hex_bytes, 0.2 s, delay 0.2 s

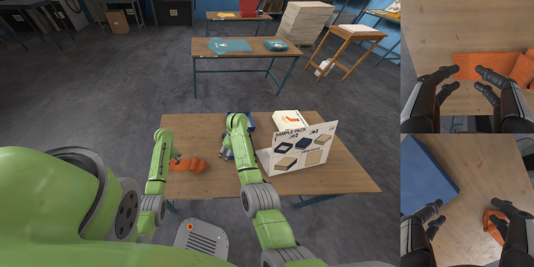R 161 686 399, 0 100 0, -54 0 -84, 90, tips 18 -53 147, 18 53 147, -18 53 147, -18 -53 147. L -174 772 379, 1 100 0, 100 -1 0, 29, tips 19 22 147, 18 -22 147, -18 -22 147, -18 22 146. Base. Camera 836, 0 79 61, 100 0 0

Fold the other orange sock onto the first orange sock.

8008008008008008004908008008008008008008008008008008008007FF7EE80C7F67F07FCC68800800800800800800800800800800800800800800800
